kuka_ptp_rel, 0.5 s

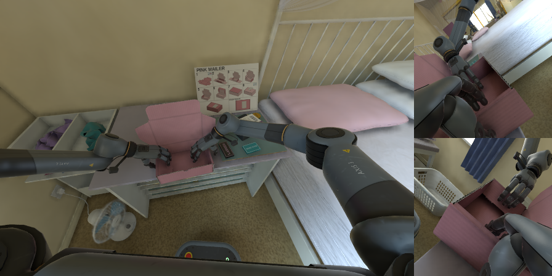R joints 70 32 -93 60 -44 54 86, 532 35 775, 0 5 -100, -36 93 5, 96, tips 18 -9 122, 29 106 123, 6 107 125, -18 107 121. L joints 70 91 -115 109 -3 30 59, 450 234 810, 6 -21 -98, -29 93 -22, 43, tips 17 -19 123, 26 -79 125, 6 -80 124, -15 -75 121. Torso joints 610. Base. Head 3 48. Camera 126 4 1363, 67 4 -74, 5 -100 0

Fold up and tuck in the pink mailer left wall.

R: PTP_REL {A1 0.00, A2 -0.04, A3 -0.01, A4 -0.05, A5 0.01, A6 0.01, A7 -0.01}
R: GRIP(83.9)
L: PTP_REL {A1 0.76, A2 0.02, A3 -0.74, A4 -0.34, A5 -1.45, A6 0.04, A7 1.38}
L: GRIP(24.0)
L: SET_thumb({thumb_x 0.0, thumb_y -6.2, thumb_z -0.9})
L: SET_index({index_x 0.1, index_y 4.0, index_z -0.4})
L: SET_middle({middle_x 0.0, middle_y 1.9, middle_z 0.0})
L: SET_ring({ring_x 0.1, ring_y -3.8, ring_z -1.0})
